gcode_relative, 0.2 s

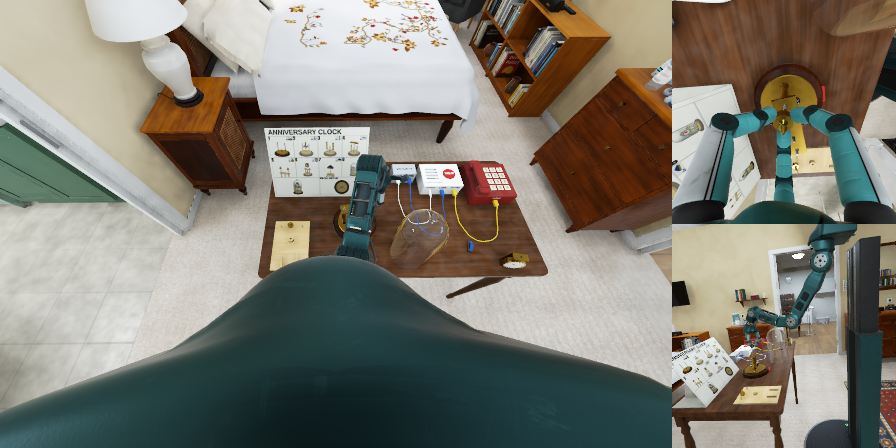R 557 -159 185, -1 0 -100, -80 60 0, 19, tips 0 -19 152, 15 9 152, -15 9 152. Base. Head -3 62. Camera 94 -3 877, 46 -2 -89, -5 -100 0

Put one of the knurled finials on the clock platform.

G91 G1 X-1.6 Y0.9 Z-10.2 A0.0 B0.0 C0.0 S4.2
